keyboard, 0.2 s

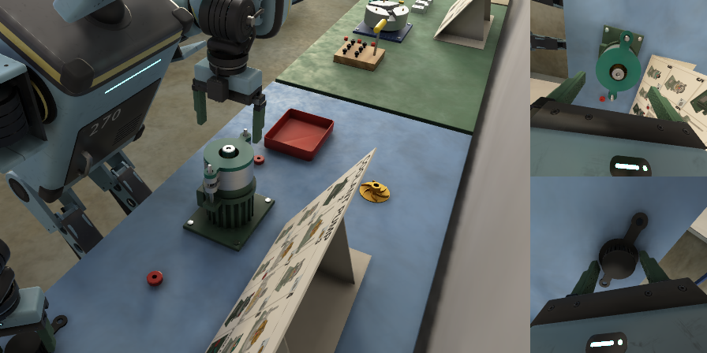R -370 683 366, 0 100 0, -98 0 -22, 70. L -55 468 698, -1 100 0, 89 1 -46, 110. Base. Camera 707, 2 65 76, 100 -3 0

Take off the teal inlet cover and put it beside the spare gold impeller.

R> r16 L> f20 w1 l1
